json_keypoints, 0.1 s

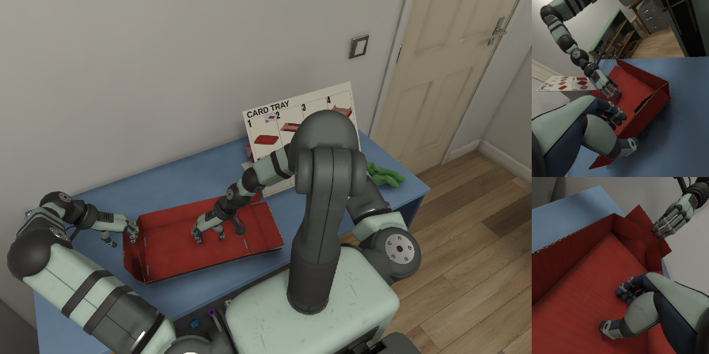R 478 38 14, 0 0 -100, 39 92 0, 47, tips 11 8 104, 18 66 105, 3 69 105, -10 70 102. L 523 266 100, 0 -3 -100, 20 98 -3, 33, tips 12 -16 104, 18 -62 106, 4 -62 106, -10 -62 102. Base. Camera -152 192 911, 62 -34 -71, -48 -88 0
{"right": {"points": [478.3, 38.1, 133.6, 465.3, 7.5, 13.5, 491.5, 69.1, 13.6], "thumb": [11.0, 8.1, 104.4], "index": [17.6, 66.5, 104.9], "middle": [3.3, 68.8, 104.7], "ring": [-10.5, 70.3, 102.3]}, "left": {"points": [523.4, 269.9, 220.3, 528.0, 292.4, 99.6, 517.6, 240.6, 101.1], "thumb": [12.5, -16.5, 104.0], "index": [17.6, -61.5, 105.6], "middle": [3.7, -62.2, 105.7], "ring": [-10.4, -62.0, 102.2]}, "base": [0.0, 0.0, 0.000]}

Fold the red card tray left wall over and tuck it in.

{"right": {"points": [477.4, 37.0, 124.9, 464.0, 6.4, 5.0, 489.9, 67.4, 4.8], "thumb": [12.3, 10.3, 104.6], "index": [17.7, 69.0, 105.9], "middle": [3.2, 68.8, 105.2], "ring": [-10.5, 70.5, 102.4]}, "left": {"points": [524.3, 270.1, 216.3, 528.7, 292.7, 95.6, 518.3, 240.7, 97.2], "thumb": [12.5, -16.3, 104.1], "index": [17.5, -62.2, 105.3], "middle": [3.7, -62.4, 105.7], "ring": [-10.4, -61.9, 102.2]}}
